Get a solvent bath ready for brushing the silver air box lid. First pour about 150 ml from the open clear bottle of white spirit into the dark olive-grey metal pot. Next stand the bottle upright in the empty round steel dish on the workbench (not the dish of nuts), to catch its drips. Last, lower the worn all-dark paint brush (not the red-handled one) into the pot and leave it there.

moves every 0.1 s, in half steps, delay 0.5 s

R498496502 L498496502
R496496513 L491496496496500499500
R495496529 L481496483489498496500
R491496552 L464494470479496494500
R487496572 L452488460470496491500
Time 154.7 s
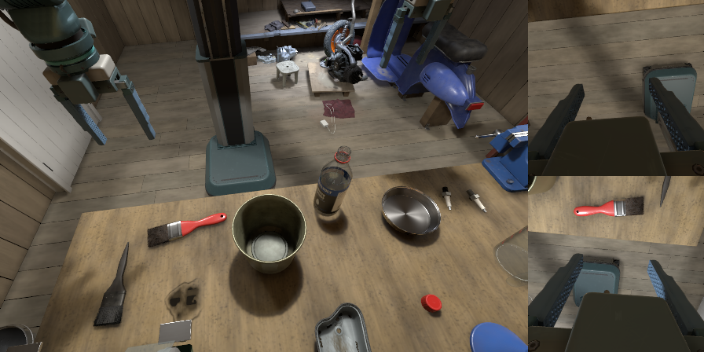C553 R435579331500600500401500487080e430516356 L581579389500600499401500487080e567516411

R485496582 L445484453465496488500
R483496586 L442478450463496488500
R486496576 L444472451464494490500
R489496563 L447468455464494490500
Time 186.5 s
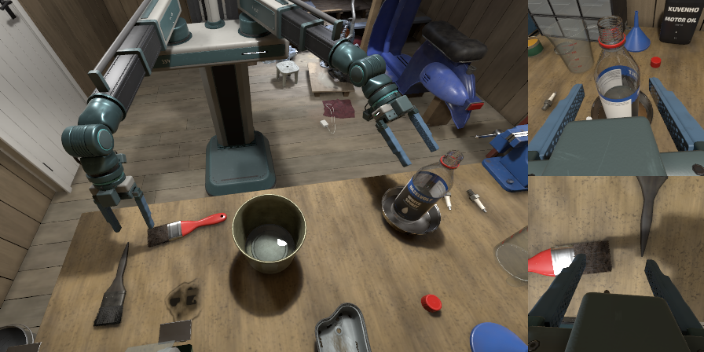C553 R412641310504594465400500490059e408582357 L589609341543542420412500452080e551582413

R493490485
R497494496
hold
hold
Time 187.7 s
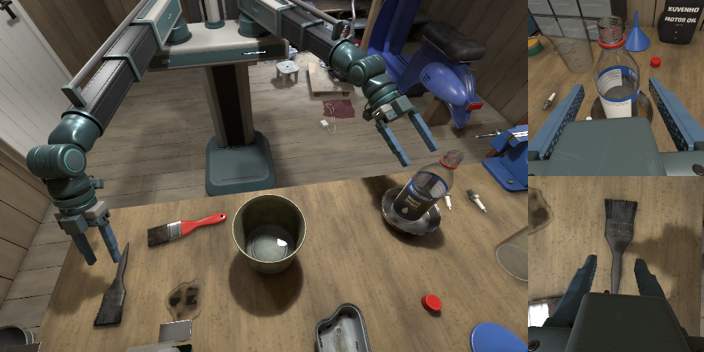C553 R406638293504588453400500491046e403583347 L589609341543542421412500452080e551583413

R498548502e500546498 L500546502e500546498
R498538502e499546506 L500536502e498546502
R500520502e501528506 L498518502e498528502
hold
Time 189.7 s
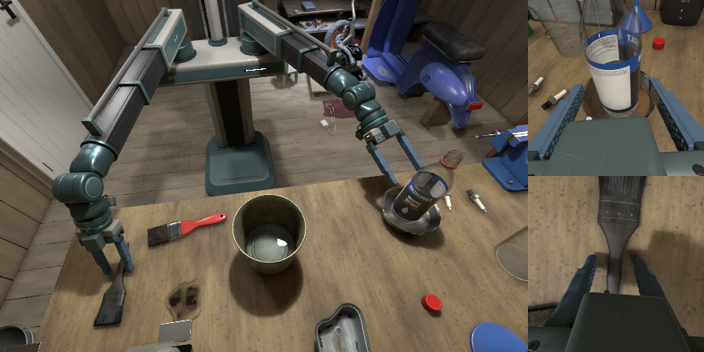C553 R404657292504590458400500491046e402600344 L589627341543542420412500452080e550600413

R500496502500500500500
hold
R500496502498500500500
hold
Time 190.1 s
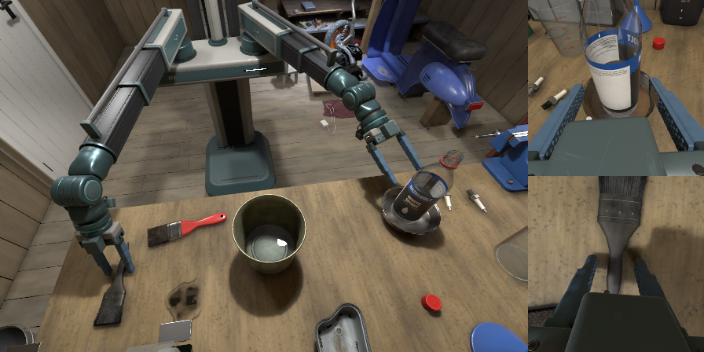C553 R405658292503592460400500491046e402600342 L589627341543542420412500452080e550600413

hold
hold
R498496502500500500460
R498496502500500500460
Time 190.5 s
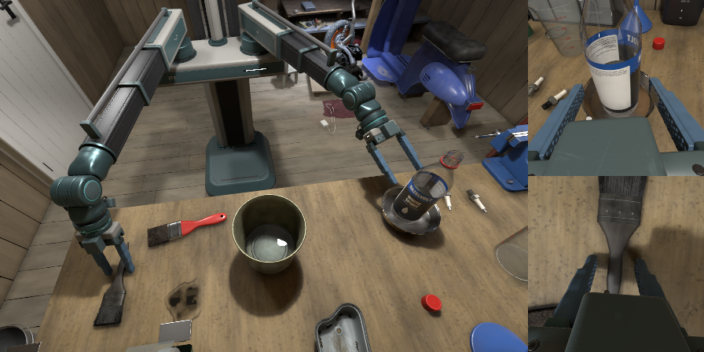C553 R405658292504592460400500491046e402600342 L589627340543542421412500452080e550600413

R500496502500500500460
hold
R498496500500500500470
hold
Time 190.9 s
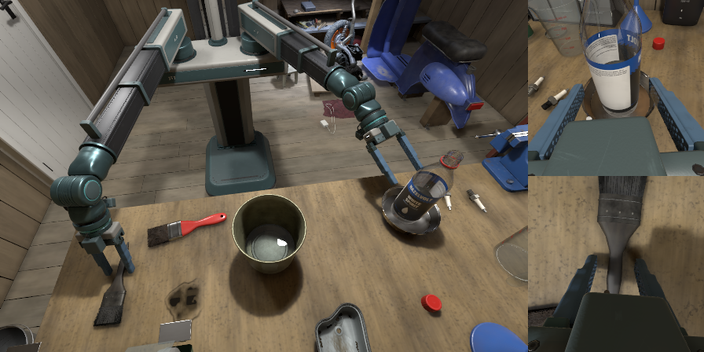C553 R405658292504592460400500491046e402600342 L589627341543542421412500452080e550600413

hold
hold
hold
hold
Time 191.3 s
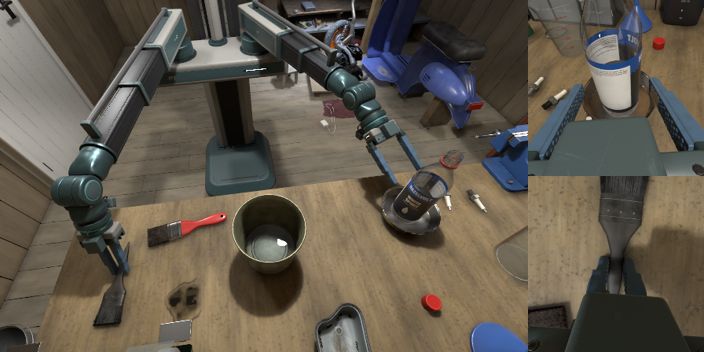C553 R405658292504592460400500491017e402600342 L589627341543542421412500452080e551600413

hold
hold
hold
R498490502e500494500 L500490502e500494500
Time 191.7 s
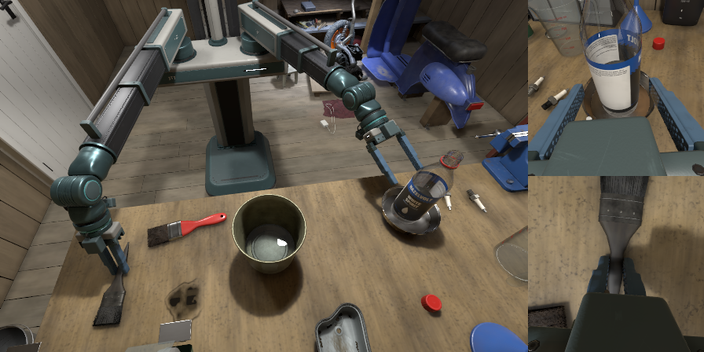C553 R405658292504592460400500491017e402600342 L589627341543542420412500452080e550600413

R498480502e500484500 L500480502e500484500
R498468502e500472500 L500468502e500472498
R500458502e500462500 L498458502e500462498
R500448500e500458502 L498450502e500458500
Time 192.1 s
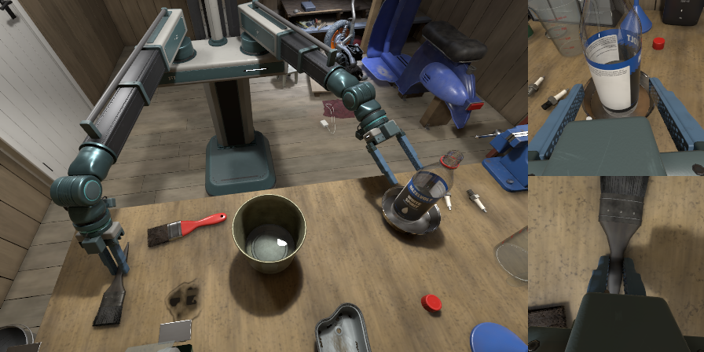C553 R405658292504592460400500491017e402600342 L589627341543542420412500452080e550600413

R500440500e501454506 L498440502e498454502
R500434502e500454510 L500436502e498454502
R499438504e499454506 L500442502e500454500
R498438502e500454502 L500444502e500454500
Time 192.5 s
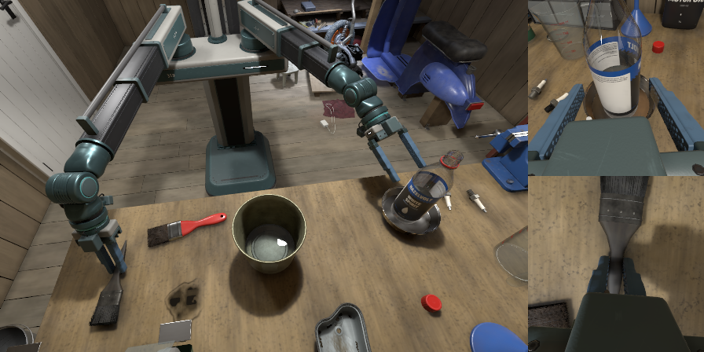C553 R404653292503592460400500491017e402595342 L589622340544542420412500452080e551595413

R498440500e500454500 L498446502e500454500
R500438502e500454502 L498444502e500454500
R500438502e500454502 L498444502e500454500
R500440502e500454500 L500444502e500454500
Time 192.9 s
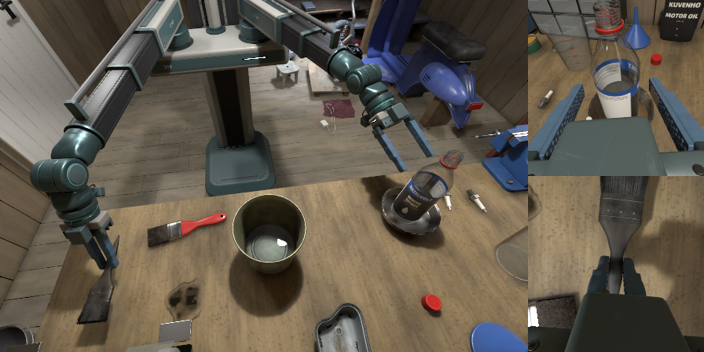C553 R405643292504591459400500491017e402585343 L589611340544541420412500452080e550585413

R500440502e500454498 L500446502e500454498
R498438502e500454502 L500444502e500454500
R498440502e500454502 L498444502e500454500
R498438502e500454500 L498444502e500454500
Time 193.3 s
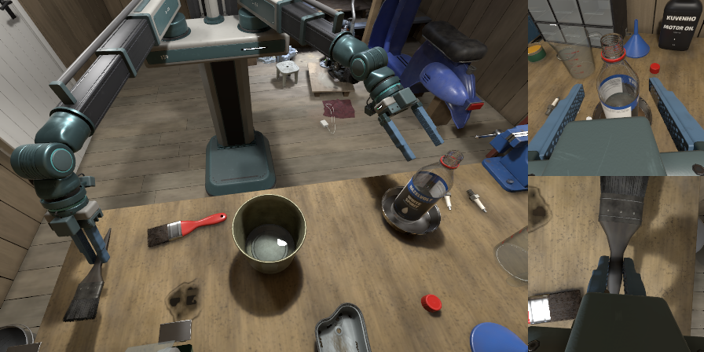C553 R405632292504591458400500491017e402575343 L589601340544541420412500452080e550575413

R500440502e500454500 L498446502e500454500
R500442502e500454500 L498446502e500454498
R500440502e500454500 L498444502e500454500
R498440502e500454500 L500446502e500454498
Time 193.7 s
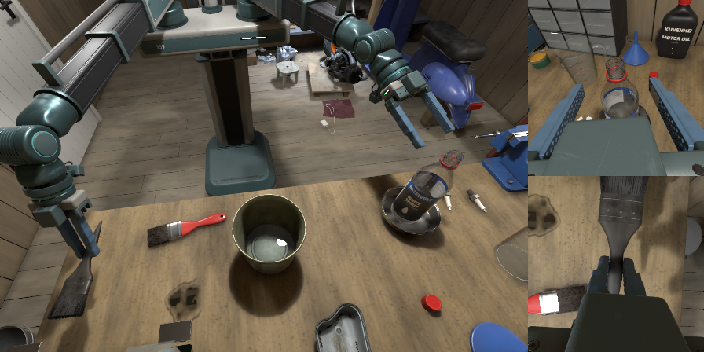C553 R405623292504591459400500491017e402565343 L589591340544541420412500452080e550565413

R498442502e500454498 L500448502e502454498
R498450502e501454492 L500456502e501454496
R500462502e501464492 L498466502e501464496
R500476502e501480496 L498478502e502480498
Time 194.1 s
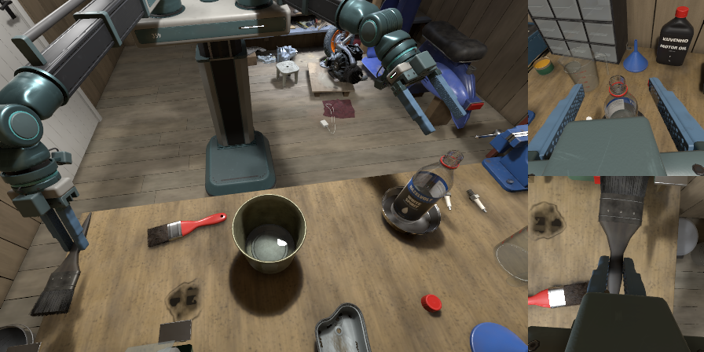C553 R405613292504591459400500491017e402555343 L589581340544541420412500452080e550555413

hold
hold
R511498502501504496500 L500496502
R523498506504512491500
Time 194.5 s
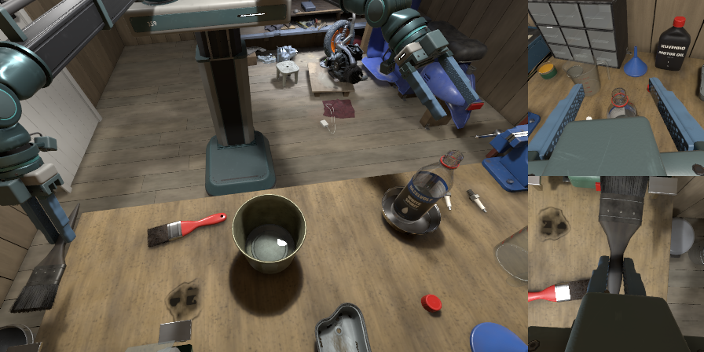C553 R405604292503592460400500491017e402546342 L589573340543542421412500452080e550546413

R538500509509518484500
R549502513512524479500
R555502512514526477500
R555500512514526477500
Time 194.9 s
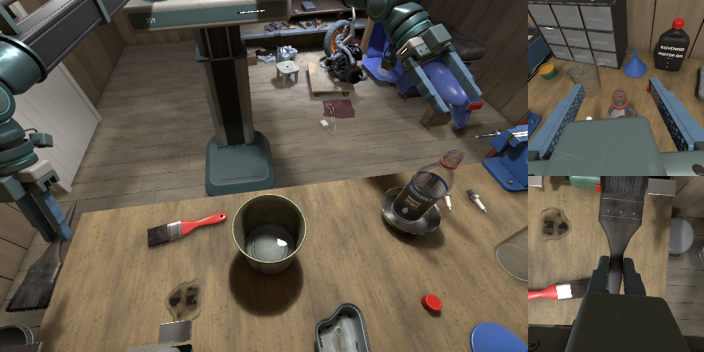C553 R405603292504592461400501492017e402545342 L589572340543542421412500452080e550545413

R555498512512526475500
R555496512512526475500
R557494512512526477500
R557494510514526477500
